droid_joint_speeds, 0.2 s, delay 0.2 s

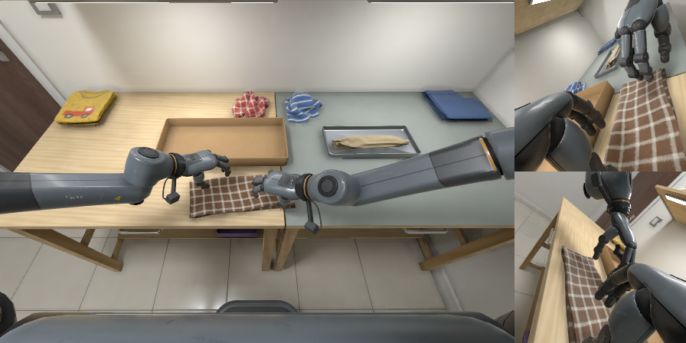R joints 81 66 -123 119 -46 -16 120, 427 -34 78, 18 17 -97, 44 87 24, 54, tips 17 12 123, 27 82 125, 6 82 125, -13 40 67. L joints 57 78 -97 114 -14 -3 84, 496 127 78, 14 -18 -97, -59 77 -23, 54, tips 17 -12 124, 27 -82 124, 6 -82 125, -13 -40 67. Torso joints 668. Base. Head 0 54. Camera 123 0 632, 58 0 -81, 0 -100 0

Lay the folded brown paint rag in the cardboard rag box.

[0.25, -0.46, -0.01, -0.35, 0.08, 0.48, -0.20, 0.41, -0.002, -0.006, 0.000, 0.000, 0.000, 0.000, 0.000, 0.006, 0.000, 0.000, 0.000, 0.000, 0.64, -0.49, -0.56, -0.47, 0.10, 0.54, 0.07, 0.41, 0.000, 0.000, 0.000, 0.001, -0.005, 0.000, 0.000, -0.009, 0.000, 0.000, 0.000, 0.000, 0.000, 0.000, 0.000, 0.00, 0.00, 0.00]
